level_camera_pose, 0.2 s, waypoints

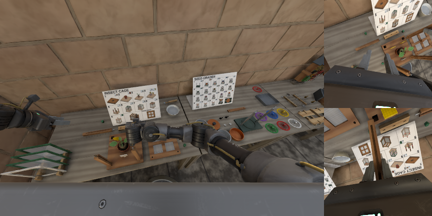R -157 608 358, -14 70 70, -99 -9 -11, 21. L -496 469 283, 21 87 45, 91 0 -42, 38. Base. Head 0 52. Camera 830, 0 79 62, 100 0 0
R461652339486570570401491489021 L376617321521587545591500458038 B500500500 E500500

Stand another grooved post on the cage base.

R452655339486570570402499481009 B500500499
